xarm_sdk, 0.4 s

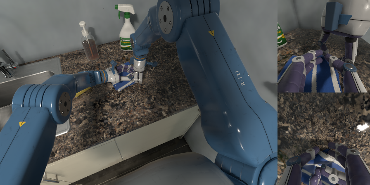R 624 -235 19, 2 0 -100, -85 52 -2, 22, tips 0 -20 146, 12 19 146, -12 19 147. L 650 -203 49, 11 -95 -30, -99 -11 0, 4, tips 0 11 145, 12 -11 146, -12 -10 147. Camera 146 -28 631, 52 -22 -82, -38 -92 1
right.set_servo_cartesian([624.4, -234.5, 18.6, -178.8, 0.4, -121.5])
right.set_gripper_position(150)
right.move_thumb(0.0, -20.3, 145.8)
right.move_index(11.5, 19.0, 146.5)
right.move_middle(-11.5, 19.1, 146.9)
left.set_servo_cartesian([649.8, -203.2, 48.8, -180.0, -72.3, -83.5])
left.set_gripper_position(29)
left.move_thumb(0.0, 10.8, 145.5)
left.move_index(11.5, -10.8, 146.3)
left.move_middle(-11.5, -10.4, 146.7)

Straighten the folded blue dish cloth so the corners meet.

right.set_servo_cartesian([624.6, -234.6, 16.2, -178.8, 0.3, -121.5])
right.set_gripper_position(162)
right.move_thumb(0.0, -20.1, 146.1)
right.move_index(11.5, 18.8, 147.1)
right.move_middle(-11.5, 23.0, 147.8)
left.set_servo_cartesian([651.1, -197.8, 32.5, -180.3, -72.0, -83.0])
left.set_gripper_position(0)
left.move_thumb(0.0, 4.6, 145.0)
left.move_index(11.5, -5.3, 146.4)
left.move_middle(-11.5, -4.1, 146.3)
